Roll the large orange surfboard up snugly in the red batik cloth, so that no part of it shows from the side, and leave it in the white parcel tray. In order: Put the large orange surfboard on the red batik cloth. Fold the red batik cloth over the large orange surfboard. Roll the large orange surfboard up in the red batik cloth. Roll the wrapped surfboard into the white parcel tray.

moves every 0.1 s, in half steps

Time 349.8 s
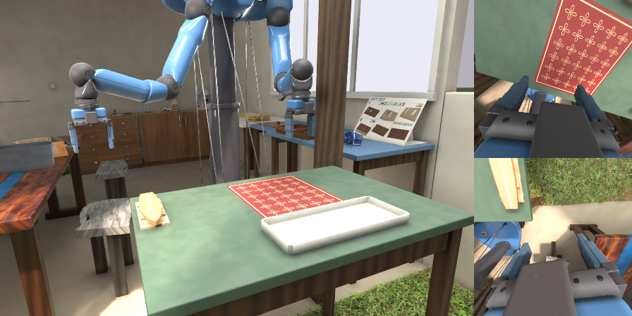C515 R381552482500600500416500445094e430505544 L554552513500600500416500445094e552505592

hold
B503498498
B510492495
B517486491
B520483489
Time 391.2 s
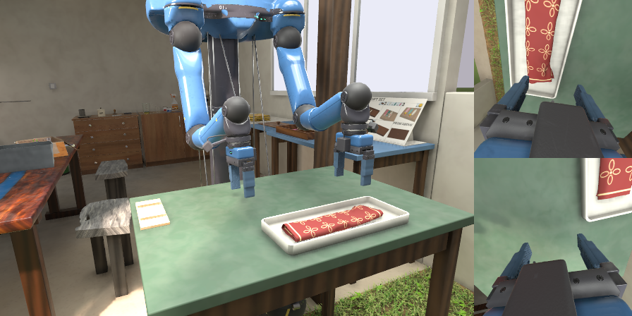C515 R501580448504600491537490408094e462551519 L581572452501600497461503592093e563537529

L554470554480500492500
L538478540484500494500
L522488524492500496500
L510496510
hold
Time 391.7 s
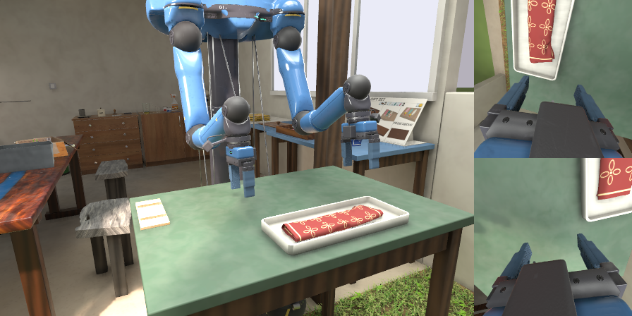C515 R501580448504600491537490408094e462551519 L590567462505599485461516591093e565543539

L500500498500500500500
hold
hold
hold
hold
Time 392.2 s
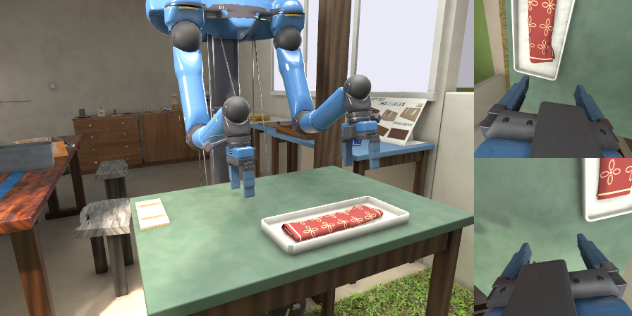C515 R501580448504600491537490408094e462551519 L590567461505599484461516591093e565543539

hold
hold
hold
hold
hold
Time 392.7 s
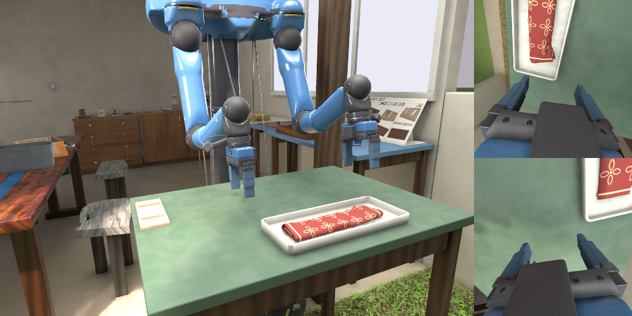C515 R501580448504600491537490408094e462551519 L590567461505599485461516591093e565543539

hold
hold
hold
hold
hold
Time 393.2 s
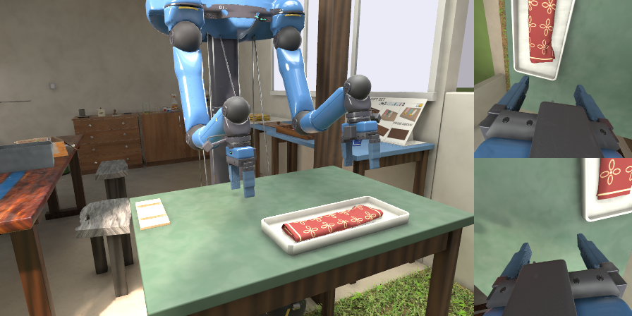C515 R501580448504600491537490408094e462551519 L590567461505599485461516591093e565543539

done
